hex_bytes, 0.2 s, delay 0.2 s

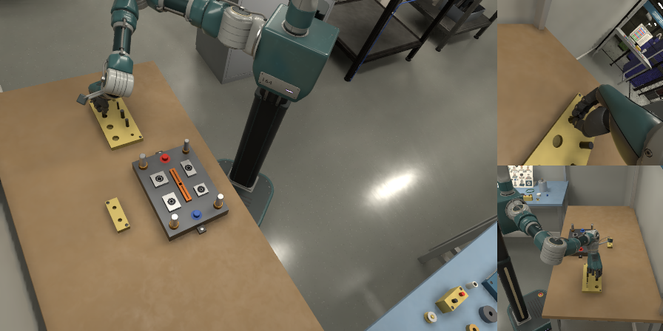R -300 922 783, 0 100 0, -69 0 72, 1, tips 15 37 124, 24 52 125, 6 54 125, -10 41 61, -21 40 55. Base. Camera 980, 18 81 55, 98 -21 0

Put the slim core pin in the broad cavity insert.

7F9800798800800800FFF800800800800800800800800800800800800800800800800800800
